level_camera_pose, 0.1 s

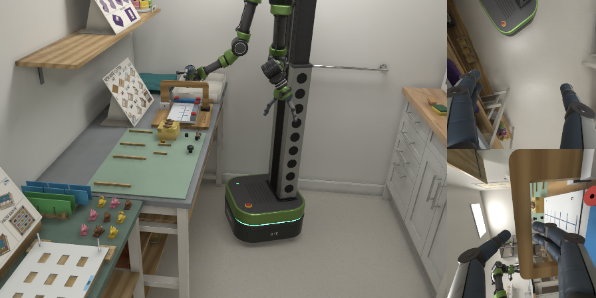R -202 768 2344, -18 8 -98, -1 100 8, 36, tips 0 -27 146, 12 26 147, -12 26 147. L 299 781 1882, -1 100 6, 90 4 -43, 126, tips 0 75 145, 12 -74 147, -12 -74 147. Base. Camera 949, 1 46 89, 100 -3 0
R450692836482508402499600508036t500500500i500500500m500500500 L575695721499600506590504457126t500500500i500500500m500500500 B500500500

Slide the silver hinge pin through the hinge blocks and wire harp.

R451686839479526406498596527026t500504500i500497500m500496500
